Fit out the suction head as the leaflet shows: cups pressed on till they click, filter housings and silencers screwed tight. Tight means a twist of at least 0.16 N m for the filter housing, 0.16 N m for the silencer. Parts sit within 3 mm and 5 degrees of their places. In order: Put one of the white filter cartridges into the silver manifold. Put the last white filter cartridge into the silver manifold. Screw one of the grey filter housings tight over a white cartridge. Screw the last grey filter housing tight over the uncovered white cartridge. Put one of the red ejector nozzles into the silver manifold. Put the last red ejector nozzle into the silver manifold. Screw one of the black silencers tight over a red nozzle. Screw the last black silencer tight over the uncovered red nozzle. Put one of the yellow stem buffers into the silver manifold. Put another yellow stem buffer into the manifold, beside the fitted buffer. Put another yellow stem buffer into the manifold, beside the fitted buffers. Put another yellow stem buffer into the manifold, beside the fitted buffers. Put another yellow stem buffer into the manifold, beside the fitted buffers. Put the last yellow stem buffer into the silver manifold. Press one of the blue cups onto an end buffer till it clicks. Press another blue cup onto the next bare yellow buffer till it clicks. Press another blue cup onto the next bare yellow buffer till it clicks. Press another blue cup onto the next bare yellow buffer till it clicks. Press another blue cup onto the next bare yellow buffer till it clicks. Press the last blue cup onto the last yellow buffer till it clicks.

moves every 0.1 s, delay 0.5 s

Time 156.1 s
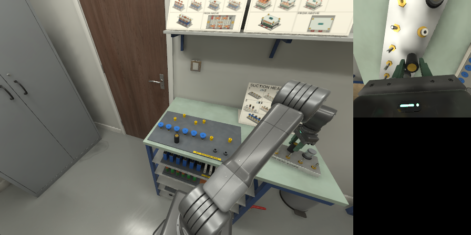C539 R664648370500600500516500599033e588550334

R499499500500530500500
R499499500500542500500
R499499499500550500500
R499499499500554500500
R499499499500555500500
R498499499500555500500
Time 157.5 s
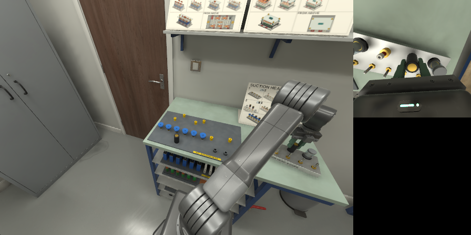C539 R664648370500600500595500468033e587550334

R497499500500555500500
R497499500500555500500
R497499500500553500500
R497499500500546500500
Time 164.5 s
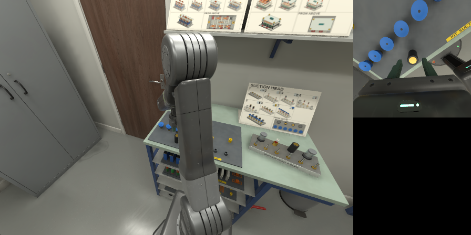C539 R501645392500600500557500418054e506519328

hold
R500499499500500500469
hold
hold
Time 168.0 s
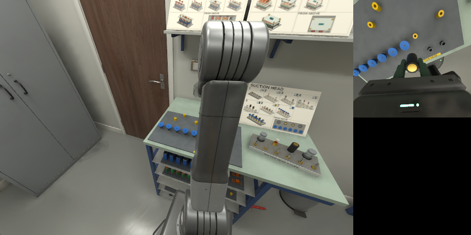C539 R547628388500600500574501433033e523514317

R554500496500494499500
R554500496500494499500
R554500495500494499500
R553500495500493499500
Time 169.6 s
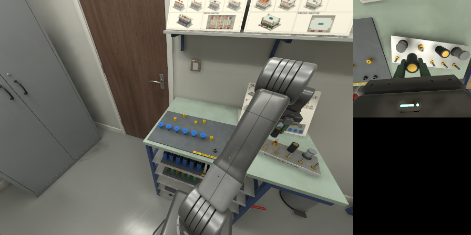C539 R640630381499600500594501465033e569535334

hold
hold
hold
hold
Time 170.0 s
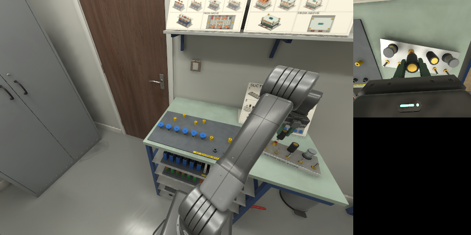C539 R648634381500600500595500468033e575540336

R497499500
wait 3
R497503499
R496508499
R497513500
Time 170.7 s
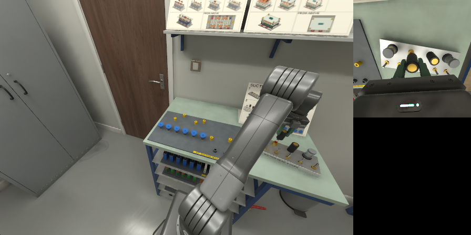C539 R648634381500600500595500468033e575540336

R498516500
R499514500
R499509500
hold
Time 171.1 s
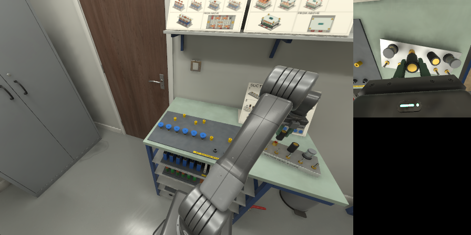C539 R647635381500600500595500468033e575540336

R498500499
hold
hold
hold
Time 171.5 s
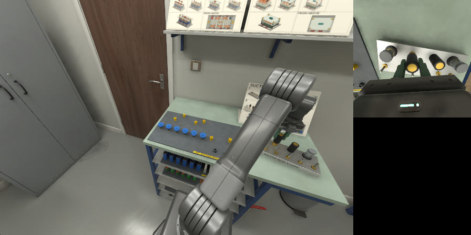C539 R647642381500600500595500468033e576542337

R500499499
R500500499
R499501500
R499502500
R499503499
R499503499
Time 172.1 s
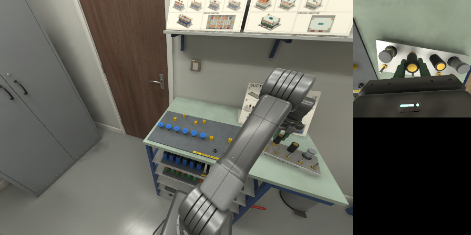C539 R647642381500600500595500468033e576542337

hold
hold
hold
R498503499
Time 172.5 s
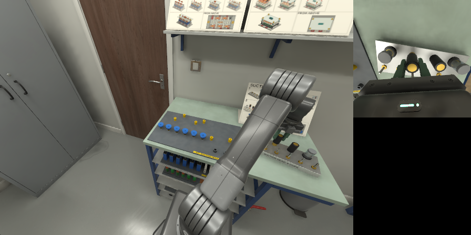C539 R647643381500600500595500468033e577542338

R499506499
R499507500
R499505500500502500500
R499502499500513500500
R499501499500527500500
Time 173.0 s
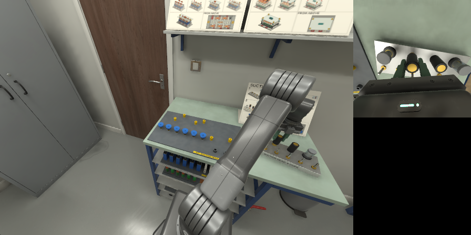C539 R647644381500600500595500468033e577543338

R499501499500541500500
R499501499500550500500
R499501499500555500500
R498500499500556500500
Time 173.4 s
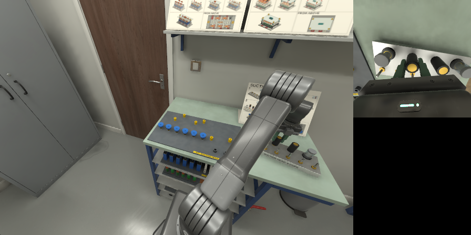C539 R647647381500600500594500467033e578544339

R498500499500556500500
R498500499500556500500
R498500499500555500500
R498500499500555500500
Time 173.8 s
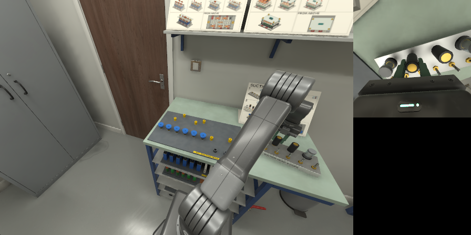C539 R648647381500600500570500429033e578544339

R498500499500556500500
R498500499500556500500
R498500499500555500500
R498500500500555500500
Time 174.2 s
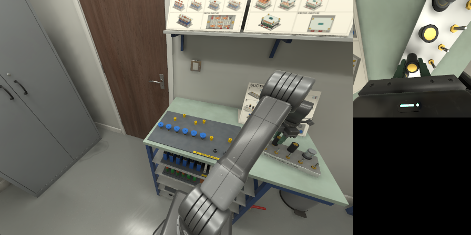C539 R647647381500600500484500401033e578544338

R498500500500555500500
R498500500500553500500
R498500500500545500500
R499500500500534500515
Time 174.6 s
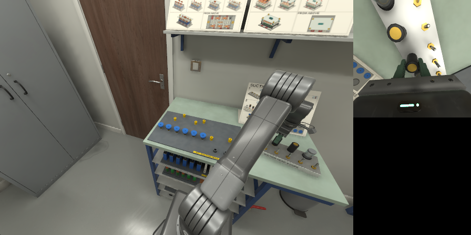C539 R647647381500600500416500446033e578544338

R499500500500519500511
hold
hold
hold
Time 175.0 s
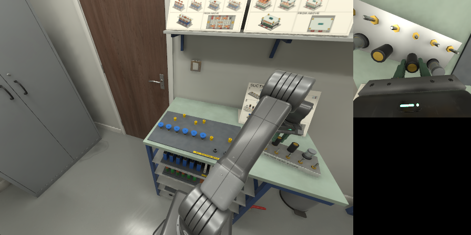C539 R647647381500600500403500525033e578544338

R498498499500500500500
hold
hold
hold
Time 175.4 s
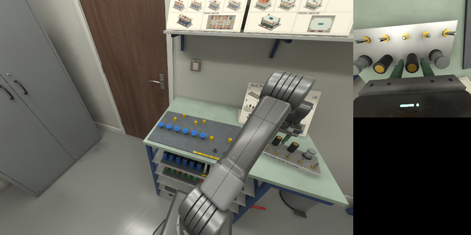C539 R647647381500600500416500555046e578544339

hold
hold
R499499499500489500500
R499499499500477500500
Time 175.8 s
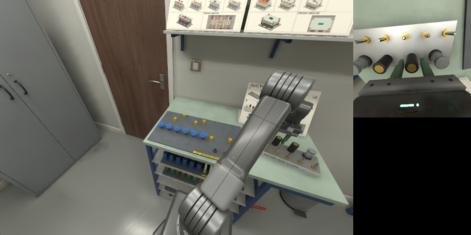C539 R647647381500600500416500554044e578544338

R499499499500463500500
R499499500500451500500
R499499500500446500500
R499499499500446500500
R499499499501446500500
R499499500501445500500
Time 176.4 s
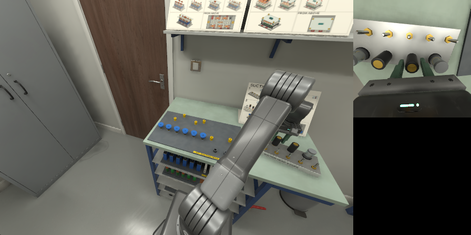C539 R647647381500600500406500533044e578544338

R499499500500445500500
R499499500500446500500
R499499499500446500500
R499499499500445500500
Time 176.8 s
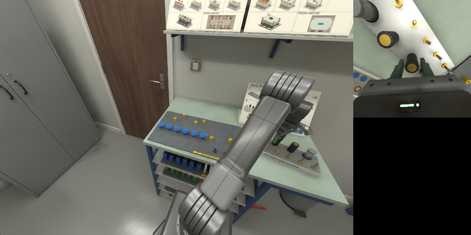C539 R647647381500600500411500455044e578544339

R499499500500445500500
R499499500500446500500
R499499500500446500500
R499498500500445500500
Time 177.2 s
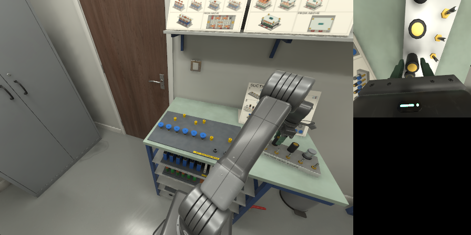C539 R647647381500600500473500404044e578544338

R498499500500445500500
R498499499501446500500
R499499499501446500500
R499498499500445499500
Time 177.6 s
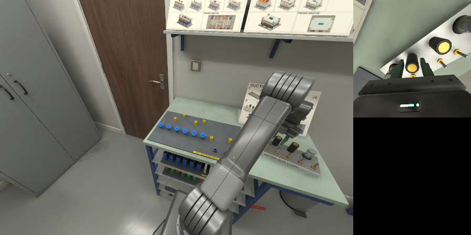C539 R647647381500600500552500415044e578544339

R498499500500445499500
R498499500500446500500
R499499499500446500500
R499499499500445500500
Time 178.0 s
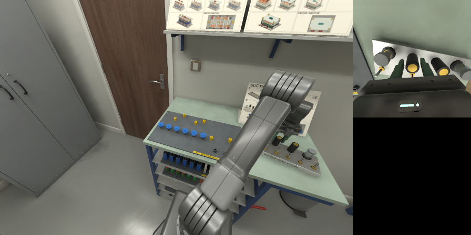C539 R647647381499600500596501471044e578544339

R499499499500445500500
R499499499500446500500
R499499499500446500500
R498499499501447500500
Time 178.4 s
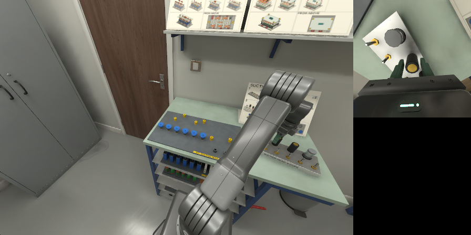C539 R647647381500600500580500559044e578544339

R498499499501458500500
R499499499500471499500
R499499500500484499500
hold
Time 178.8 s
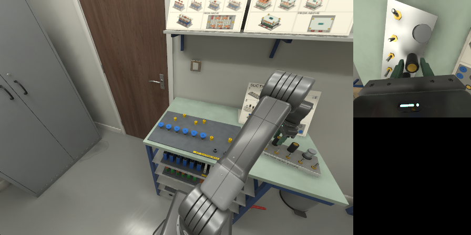C539 R647647381500600500511500599044e578544339

hold
R499499499500501500479
hold
hold
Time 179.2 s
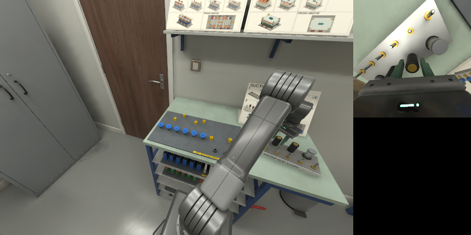C539 R647647381500600500456500590044e578544338

hold
hold
hold
hold
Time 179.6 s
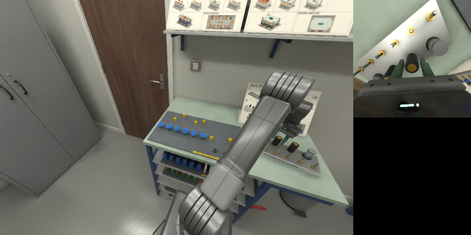C539 R647647381500600500455500589044e578544338

hold
R499499499500510500500
R499499500500523500500
R499499500500537500500
R498499500500549500500
R499499500500554500500
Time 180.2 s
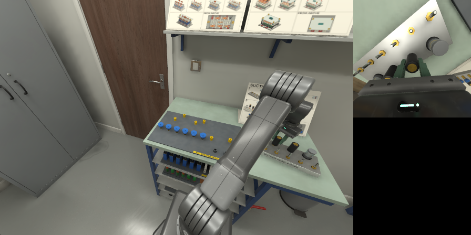C539 R647647381500600500455500589033e578544338

R499499500500554500500
R499499500500554500500
R499499500500555500500
R499499500500555500500
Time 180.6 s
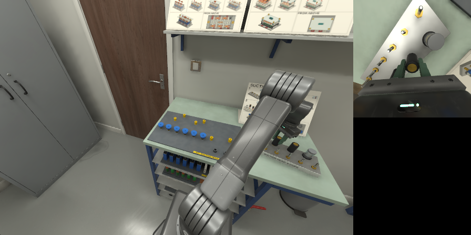C539 R647647381500600500486500599033e578544338

R499499500500554500500
R499499500500554500500
R499499499500555500500
R499499499500555500500
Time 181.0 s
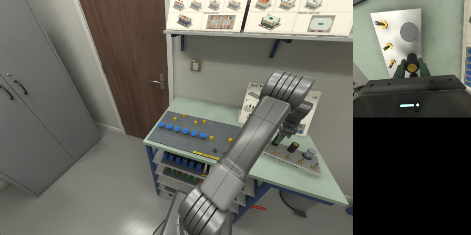C539 R647647381500600500562500578033e578544339

R499499499500555500500
R499499499500555500500
R499499499500554500500
R499499499500554500500
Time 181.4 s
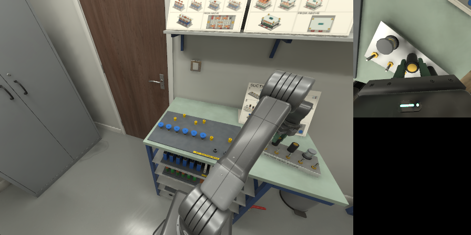C539 R647647381500600500600500507033e578544339

R499499499500555500500
R499499499500555500500
R499499499500555500500
R498499499500555500500
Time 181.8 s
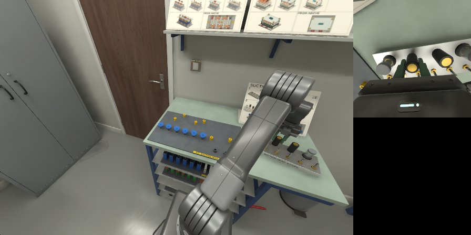C539 R647647381500600500572500431033e578544339

R498499499500554500500
R498499499500554500500
R498499499500555500500
R498499499500555500500
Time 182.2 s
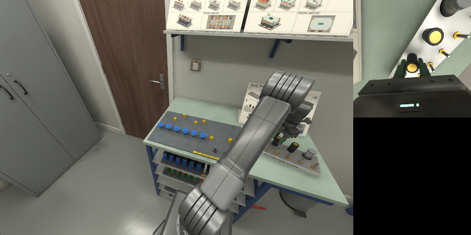C539 R648648381500600500509500400033e578544339

R498499499500554500500
R498499499500554500500
R498499499500553500500
R498499500500543500500
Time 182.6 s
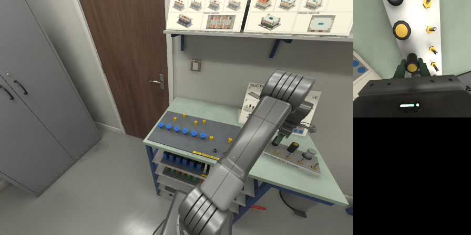C539 R647648381500600500426500433033e578544338

R499499500500530500514
R499499499500515500511
R499499499500505500500
hold
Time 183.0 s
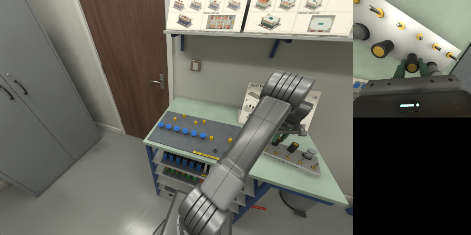C539 R647648381500600500400500509033e578544338

hold
hold
hold
hold
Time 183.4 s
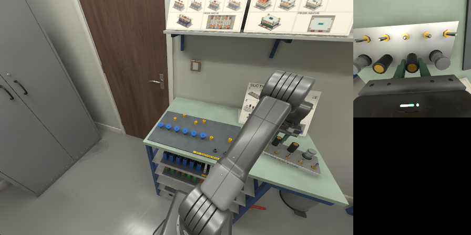C539 R647648381500600500416500554033e578544338

R498499500500489500500
R498499500500476500500
R499499500500463500500
R499499499500452500500
R499499499500446500500
R499498499500445500500
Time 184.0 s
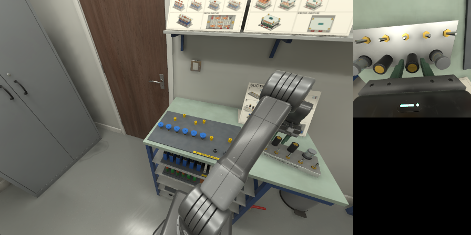C539 R647648381500600500416500554044e578544338

R499499500500446500500
R499499500501446500500
R499499500501445500500
R499499499500445500500
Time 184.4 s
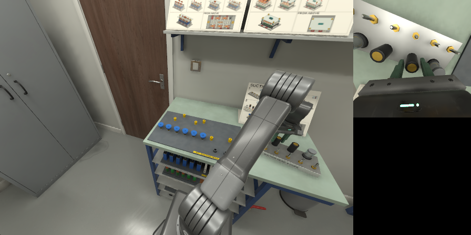C539 R647648381500600500400500505044e578544339

R499499499500446500500
R499499500500446500500
R499499500500445500500
R499499500500445500500
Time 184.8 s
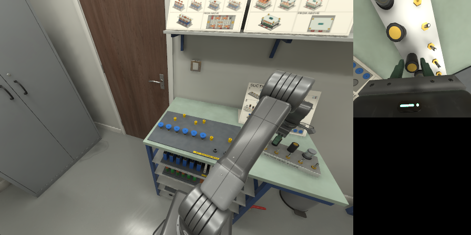C539 R647648381500600500422500437044e578544339

R499499500500446500500
R499499499500446499500
R498499499500445499500
R498498500500445500500
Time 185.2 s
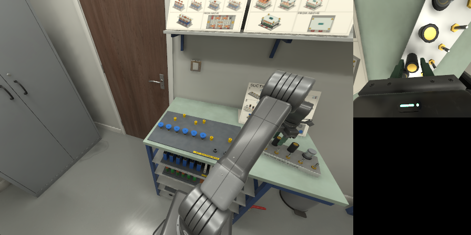C539 R647648381500600500504500400044e578544339

R498499500500446500500
R499499499500446500500
R499499499500445500500
R499499499500445500500
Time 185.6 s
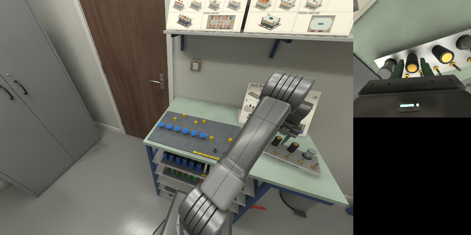C539 R647648381500600500576500435044e578544339

R498499500500446500500
R498499500500446500500
R499499499500445500500
R499499499500445500500
